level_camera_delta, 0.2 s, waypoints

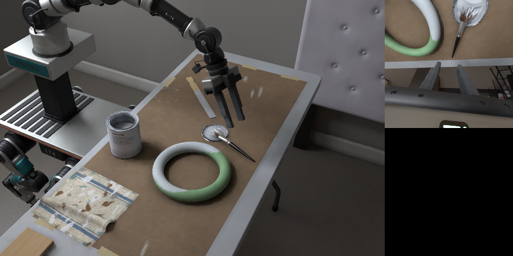R 137 827 1015, 33 87 -36, 70 3 71, 46. Camera 969, 0 65 76, 100 0 0

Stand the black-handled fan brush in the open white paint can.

R533563491488505484500
